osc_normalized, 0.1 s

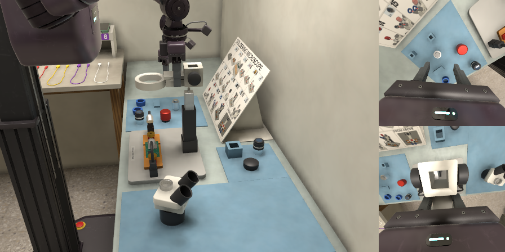R 348 -13 274, 0 0 -100, -3 -100 0, 44. L 359 317 153, 0 0 -100, -70 -72 0, 60. Base. Camera 269 -968 655, 10 86 -49, 99 -12 -1

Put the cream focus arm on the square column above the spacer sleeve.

[-0.022, 0.036, -0.006, 0.000, 0.006, 0.017, 0.54, 0.000, 0.000, 0.000, 0.000, 0.000, 0.000, -0.09, 0.000, 0.000, 0.000]
